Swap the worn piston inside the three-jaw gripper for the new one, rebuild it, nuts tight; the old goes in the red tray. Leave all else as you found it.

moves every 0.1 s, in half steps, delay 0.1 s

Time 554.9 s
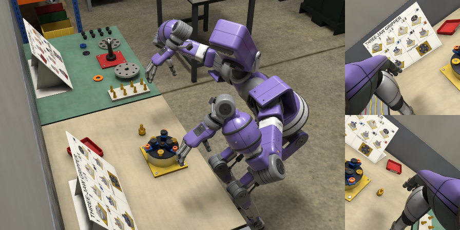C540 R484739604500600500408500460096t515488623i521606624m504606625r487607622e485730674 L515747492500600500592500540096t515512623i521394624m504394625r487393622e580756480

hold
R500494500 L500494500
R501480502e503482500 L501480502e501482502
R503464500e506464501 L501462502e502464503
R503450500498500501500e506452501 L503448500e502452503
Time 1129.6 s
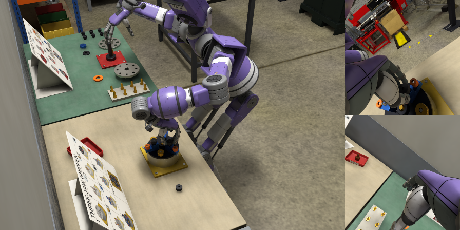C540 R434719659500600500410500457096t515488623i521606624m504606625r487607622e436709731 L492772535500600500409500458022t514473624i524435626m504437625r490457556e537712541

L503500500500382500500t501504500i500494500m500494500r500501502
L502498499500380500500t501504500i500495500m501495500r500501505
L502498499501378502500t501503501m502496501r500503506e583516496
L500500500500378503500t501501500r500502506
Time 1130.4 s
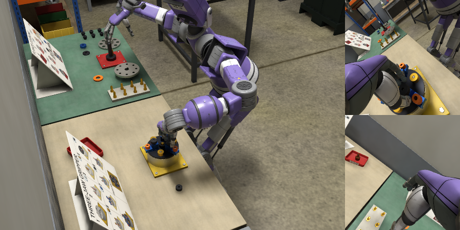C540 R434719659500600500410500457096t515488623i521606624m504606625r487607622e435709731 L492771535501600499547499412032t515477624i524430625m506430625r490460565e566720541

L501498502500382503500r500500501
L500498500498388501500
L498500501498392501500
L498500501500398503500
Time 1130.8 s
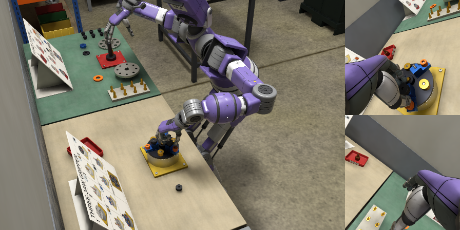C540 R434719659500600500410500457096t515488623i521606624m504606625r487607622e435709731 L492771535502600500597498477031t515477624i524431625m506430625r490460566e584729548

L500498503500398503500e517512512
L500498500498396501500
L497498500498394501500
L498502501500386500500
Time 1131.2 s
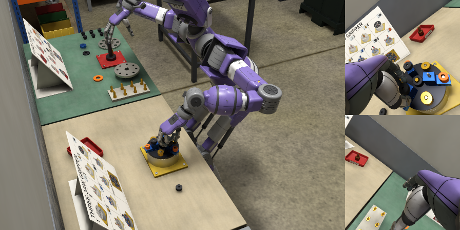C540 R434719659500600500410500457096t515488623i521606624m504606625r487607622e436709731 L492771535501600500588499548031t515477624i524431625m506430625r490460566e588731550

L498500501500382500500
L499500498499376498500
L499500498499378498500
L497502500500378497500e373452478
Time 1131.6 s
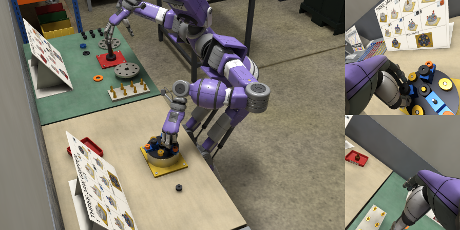C540 R434719659500600500410500457096t515488623i521606624m504606625r487607622e436709731 L492771535499600501525499597031t515477624i524431625m506430625r490460566e573723543

Re499502496 L497504500500388497500
L499502498498428497500e426472497
L503504500499474496500
L503498500
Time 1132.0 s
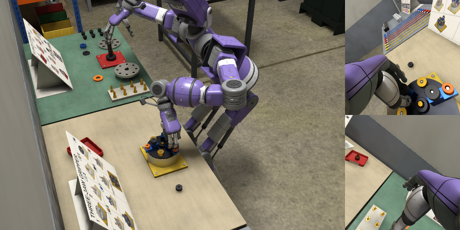C540 R433719659500600500410500457096t515488623i521606624m504606625r487607622e435709731 L491772535499600500455500589031t515477624i524431625m506430625r490460566e553717540

hold
hold
hold
L498500501
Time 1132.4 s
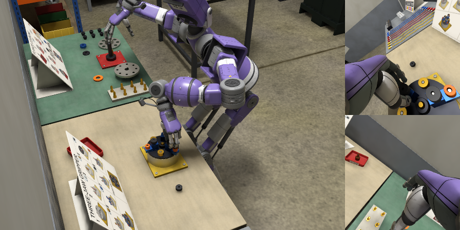C540 R434719659500600500410500457096t515488623i521606624m504606625r487607622e435709731 L492772535500600500453500588031t515477624i524431625m506430625r490460566e552716540

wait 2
Li500499500m500501500
L500500500500502500500t500495500i500504500m500505500
L501500502500504500500m500505500
L501500502500506500500m500505500
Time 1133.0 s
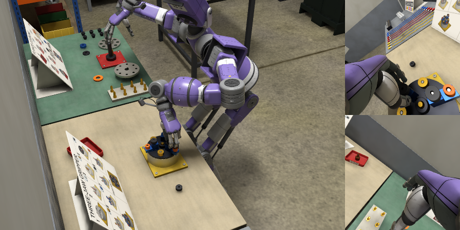C540 R434719659500600500410500457096t515488623i521606624m504606625r487607622e435709731 L492772535500600500453500588030t515476624i524431625m506432626r490460566e552716540

L500500500500510500500t500499500i500504500m500506499
L500500500500514500500t500501500m500501499
L500500500500524500500i500504500
L500500500501556502500t500498499i500499500m500501499
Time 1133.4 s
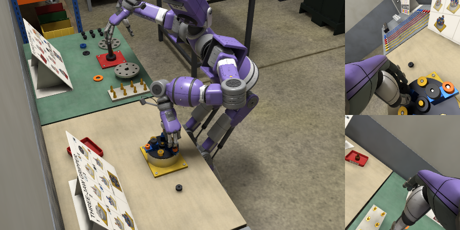C540 R434719659500600500410500457096t515488623i521606624m504606625r487607622e435709731 L492772535500600500459500591023t515474625i524436625m506436626r490460566e553716540

L500500500501590502500t501483495i499506498m500508497r500500499
L503498500500608500500t503471491i498512496m500514495r500500497
L501498502500614500500t504463484i497519493m499519492
L500500500500618500500t503464484m499519491r500500497
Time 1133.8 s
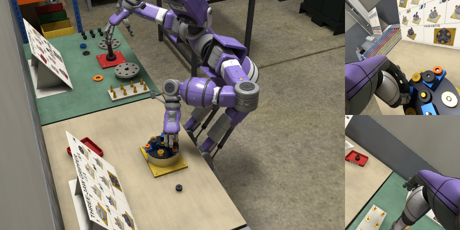C540 R434719659500600500410500457096t515488623i521606624m504606625r487607622e435709731 L492772535501600501512499599019t516471624i524437625m506437625r490460565e568722542

L500500500500616503500i496519493m499520491r500500497
L500500500500610503500
L500500500501608502500r500500497
L502500499501604502500
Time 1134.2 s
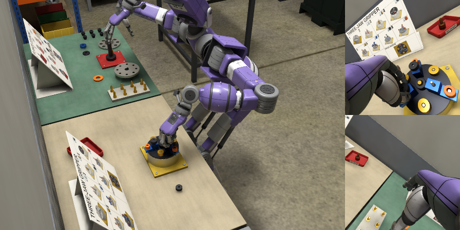C540 R434719659500600500410500457096t515488623i521606624m504606625r487607622e435709731 L492772535501600500581499559018t517470624i523437625m505438625r490460561e586729549

L502500499501602502500t501465484r500499497e494504499
L502500499503600500500
L500502500503606500500
L500502500500610500500t499465484r500499498
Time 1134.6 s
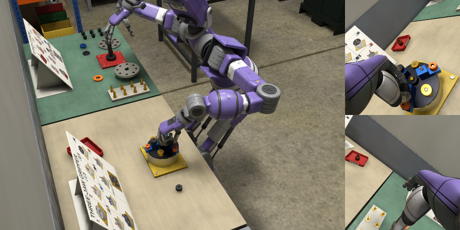C540 R434719659500600500410500457096t515488623i521606624m504606625r487607622e435709731 L492772535501600499599499490018t518470624i523437625m505438625r490459558e586729549

L501502502500614500500
L500500500500608500500
L498500501500596500500
L498502501500586500500e419474485
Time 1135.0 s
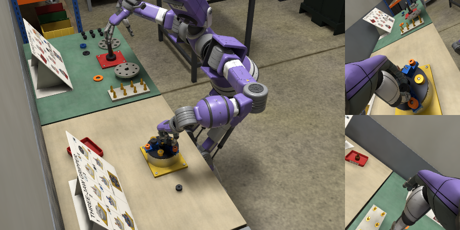C540 R434719659500600500410500457096t515488623i521606624m504606625r487607622e435709731 L492772535500600500564500423018t517470624i523437625m505438625r490458556e572723543

L498502501500580500500
L498502501499578498500
L498502501499580498500e426484497
L500502500499578498500t499465484m500519490r500499500
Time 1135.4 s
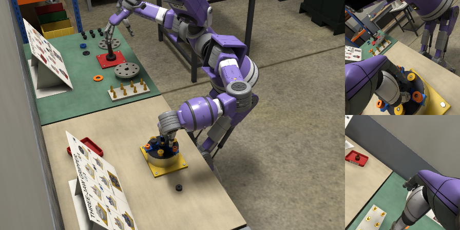C540 R434719659500600500410500457096t515488623i521606624m504606625r487607622e435709731 L492772535499600500511500401018t517470624i523437625m505438625r490458556e556719540

L500502500499580498500e437478504
L498500501497578500500
L500500500497578500500
L500500500499578498500
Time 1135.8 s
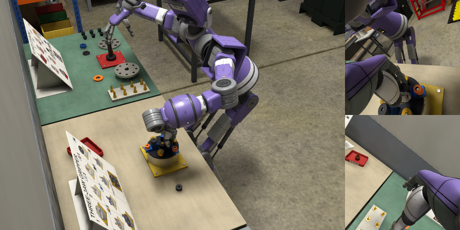C540 R434719659500600500410500457096t515488623i521606624m504606625r487607622e435709731 L491772535499600501456500410018t517470624i523437625m505438625r490457556e544716540

L500500500499580498500t497464483i498518493e467486506
L500500500497572500500
L501500502497552500500
L500500500500486500500
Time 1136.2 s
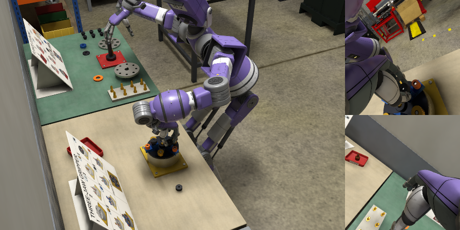C540 R434719659500600500410500457096t515488623i521606624m504606625r487607622e435709731 L491772535500600501417500445018t518470624i523437625m505439625r490457556e537714541

hold
Lt494464483i498518493
L501500502500500500500
hold
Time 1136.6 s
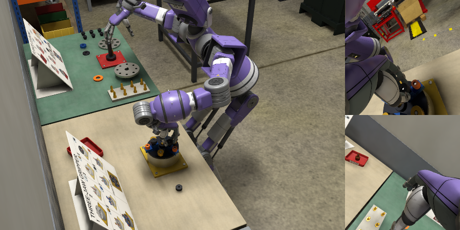C540 R434719659500600500410500457096t515488623i521606624m504606625r487607622e435709731 L491772535500600501421500439018t516470624i523437625m505438625r490457556e538714541

Lt497476491i498511496m500513494
Lt499494499i499503500m500503499
L500498503t500501500i500499500m500499500
L500496503t500501500i500498500
L500490500500498500500t499501500i500498500m500498500
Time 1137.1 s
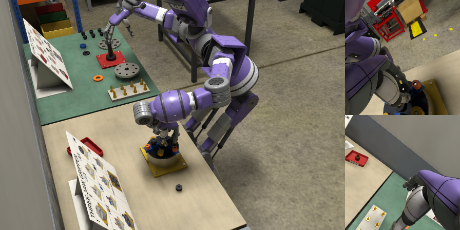C540 R434719659500600500410500457096t515488623i521606624m504606625r487607622e435709731 L492772535500600501421500439020t516472625i524437625m505437625r490457556e538714541

L502474496500490500500t499501500i500498500m500498500e507486502
L503464485500472500500t499506499i500493500m500493500r500501502e507480502
L507470464500438500500m501493500r500501505e516486500
L511482443500406500500t499504500i500496500r500501505
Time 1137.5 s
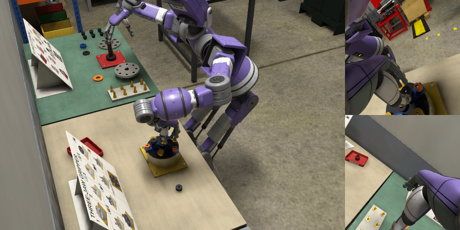C540 R434719659500600500410500457096t515488623i521606624m504606625r487607622e435709731 L492767534500600501426500433027t516475624i524433625m505434625r490457556e539712541

L516494436500392500500m501498500r500501506
L514500440500392500500t500499501r500501505
L512502447500392500500t500499500r500501504e556512497
L512500450500392500500e568510500
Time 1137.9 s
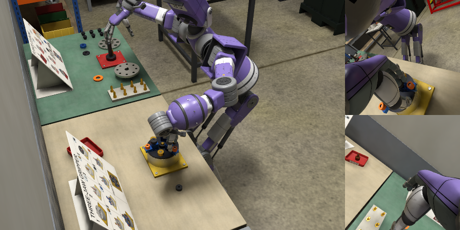C540 R434719659500600500410500457096t515488623i521606624m504606625r487607622e435709731 L494765522499600501489500401035t515479624i524429625m506429625r490459564e546714540

R500498500 L513500452500392500500e581520503
L514502453500390500500
L514506453497390500500r500500501
L514510453498390501500
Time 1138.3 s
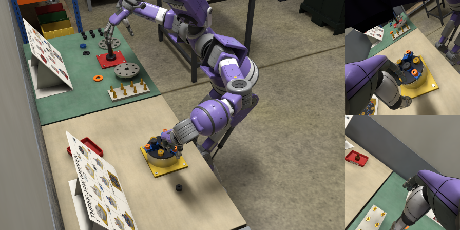C540 R434719659500600500410500457096t515488623i521606624m504606625r487607622e435709731 L497766512500600501561500421034t515478624i524429625m506429625r490459565e561718540

L511516456498392501500
L511524456498390501500
L509534463498392501500
L509542470498392501500
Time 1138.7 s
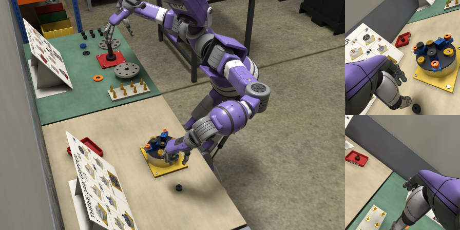C540 R434718659500600500410500457096t515488623i521606624m504606625r487607622e435709731 L500769503501600501599499486034t515478624i524429625m506429625r490459566e577725545

L505550481497400500500
L502556486497406500500
L497556492497430502500
L496548495497460502500
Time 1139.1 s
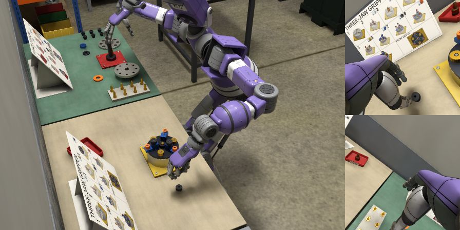C540 R434718659500600500410500457096t515488623i521606624m504606625r487607622e435709731 L501779498500600501583499556034t515478624i524429625m506429625r490459566e585728548

L497532500497482500500
hold
hold
hold
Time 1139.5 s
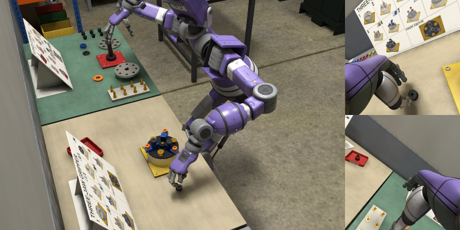C540 R434718659500600500410500457096t515488623i521606624m504606625r487607622e435709731 L501785497499600500570501571034t515478624i524429625m506429625r490459566e585728548

L498518501t500505500i500495500m500495500
L497536500
L499550498t500504500
L500550497
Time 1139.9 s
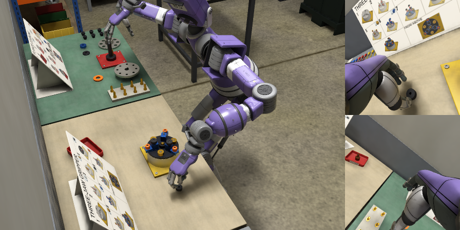C540 R434718659500600500410500457096t515488623i521606624m504606625r487607622e435709731 L501789497500600500571500571041t515481624i524425625m506425625r490459566e584728548

L500540500
L498526501
L498514501
L500506500
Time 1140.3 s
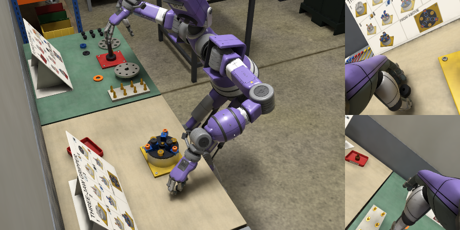C540 R434718659500600500410500457096t515488623i521606624m504606625r487607622e435709731 L500797497500600500571500571044t515482624i524424625m506424625r490459566e582728547

hold
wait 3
L502498499
hold
hold
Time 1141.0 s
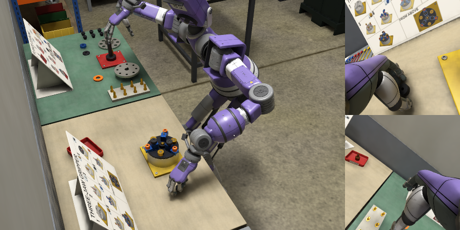C540 R434718659500600500410500457096t515488623i521606624m504606625r487607622e435709731 L500798497500600500571500571044t515482624i524424625m506424625r490459566e582728547

hold
Lt500494500i500505500m500505500
hold
Li500505500m500505500
Lt500496500i500505500m500505500
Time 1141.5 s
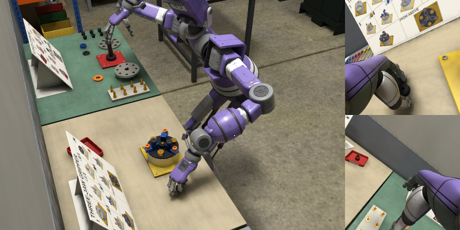C540 R434718659500600500410500457096t515488623i521606624m504606625r487607622e435709731 L501797497500600500570501571035t515478624i524428625m506428625r490459566e582728547

Lt500496500i500505500m500505500
Li500505500m500505500
Lt500496500i500505500m500505500
Lt500496500i500505500m500505500
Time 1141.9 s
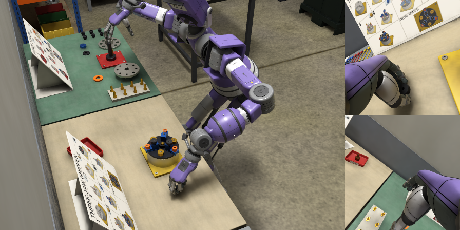C540 R434718659500600500410500457096t515488623i521606624m504606625r487607622e435709731 L501797497500600500571501571025t515474624i524434625m506434625r490459566e582728547

Lt500496500i500505500m500505500
Lt500496499i499502499m500502499
Lt501486496i498506498m500506497r500500497
Lt502476492i498510496m500510495
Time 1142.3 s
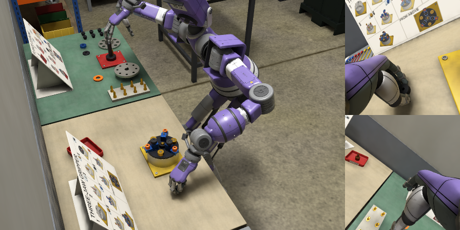C540 R434718659500600500410500457096t515488623i521606624m504606625r487607622e435709731 L501797497500600500571501571022t515473625i524437625m506437626r490459566e582728547

Lt502475491i498512496m500511495r500500497
Lt502475491i498514496m500512495r500500497
Lr500500497
Lr500500497
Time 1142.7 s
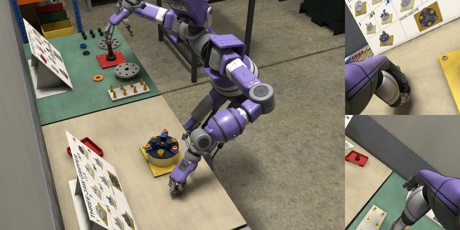C540 R434718659500600500410500457096t515488623i521606624m504606625r487607622e435709731 L501797497500600500571500571019t515471624i524437626m506437625r490459562e582728547

Lr500500497
L500494500
L500480500r500499497
L500460500500496500500
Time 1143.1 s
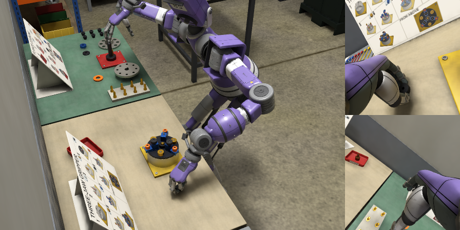C540 R434719659500600500410500457096t515488623i521606624m504606625r487607622e435709731 L501797497500600500571501571019t515471624i524437626m507437625r490459559e582728547

L500442503500490500500e508504507
L496418511500482500500r500499499e509506505
L492400522500474500500
L486396541502466499500
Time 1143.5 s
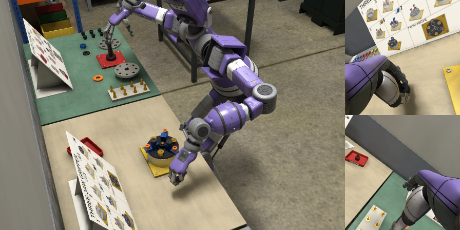C540 R434719659500600500410500457096t515488623i521606624m504606625r487607622e435709731 L500783498499600499564501577019t515471624i524437626m507437625r490458556e585729548

L481406563502462499500
L474424587500460500500
L472448603500458500500
L468470614502456499500
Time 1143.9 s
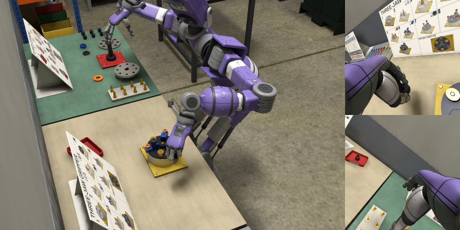C540 R434718659500600500410500457096t515488623i521606624m504606625r487607622e435709731 L496765512499600500541501591019t515471624i524437626m507437625r490458556e582727547

L464488620500458497500
L464498620500462497500e407462476
L465504617502466499500e400456479
L471504599502472499500
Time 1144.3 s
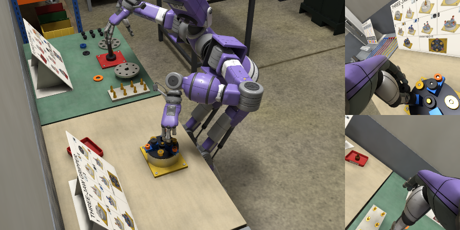C540 R434718659500600500410500457096t515488623i521606624m504606625r487607622e435709731 L489762536499600499513501599019t515471624i524437626m506437625r490458556e568721542

L478508579502480499500
L487514551502488499500t504476491i498514495m499512495r500499499
L494522525
L497520510
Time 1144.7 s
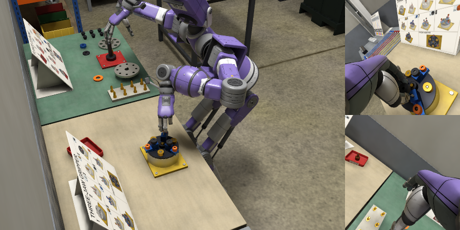C540 R434719659500600500410500457096t515488623i521606624m504606625r487607622e435709731 L486764550500600499500501600018t515470624i524437626m506437625r490457556e553715540

L498510504502500499500
L498502501
hold
hold
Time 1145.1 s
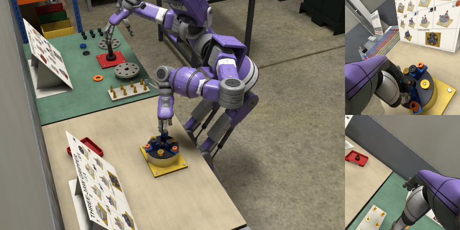C540 R434718659500600500410500457096t515488623i521606624m504606625r487607622e435709731 L485766551500600500500500600018t515471624i524437626m506438625r490457555e551716540

L502502499
L502506499
L502510499
L502512499
L502512499
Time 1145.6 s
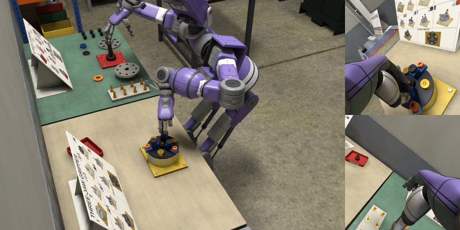C540 R434718659500600500410500457096t515488623i521606624m504606625r487607622e435709731 L486768550500600500500500600018t515471624i524437626m506438625r490457555e551716540

L500512500
L500514500
L501514502
L501510502
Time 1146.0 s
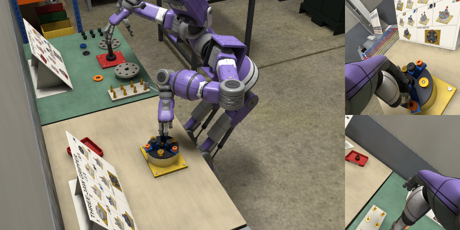C540 R434719659500600500410500457096t515488623i521606624m504606625r487607622e435709731 L486770550500600500500500600018t516471624i524437626m506438625r490457555e551717540

hold
L500500500
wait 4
Lt502476492m500510496
L500502500500506500500t503469487i497518493m500514494
L500502500500518500500t504466485i496519492m500515493
L500502500500540500500m499515493
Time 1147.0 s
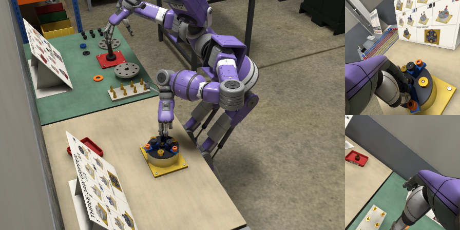C540 R434719659500600500410500457096t515488623i521606624m504606625r487607622e435709731 L486771550500600500502500600018t515471624i525437625m506438625r490457555e552718540

L500502500503576500500
L500502500503604500500
L503502500500618500500
L502502499498616501500
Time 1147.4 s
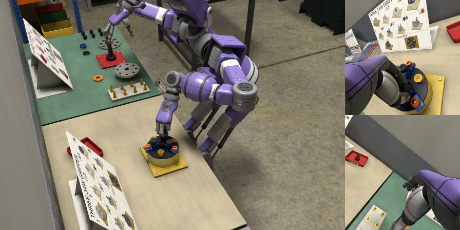C540 R434719659500600500410500457096t515488623i521606624m504606625r487607622e435709731 L485771550500600501547499588018t516470624i523437625m505438625r490457555e567722541

L500502500501610502500
L499502498501604502500
L499502498501604502500
L499504498501602502500
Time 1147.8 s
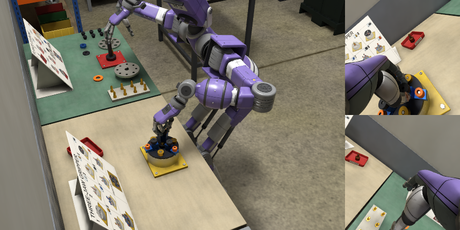C540 R434718659500600500410500457096t515488623i521606624m504606625r487607622e435709731 L485771550501600500596499529018t516470624i523436625m505438625r490457555e583726547

L499504498501600502500
L499504498500604500500
L499504498502610499500t502467486i498520492
Re502500499 L497502500502618499500e412476472
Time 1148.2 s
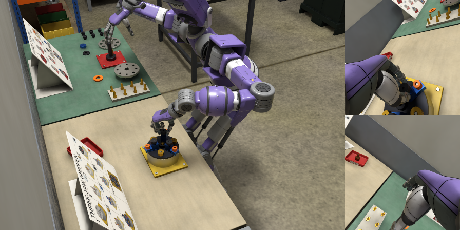C540 R434718659500600500410500457096t515488623i521606624m504606625r487607622e435709731 L485771550500600499591500459018t516470624i523436625m505439625r490457555e579725545

L498502501502620499500
Re500502500 L498502501500620500500e391470481
L500502503500620500500
L500500503499624498500
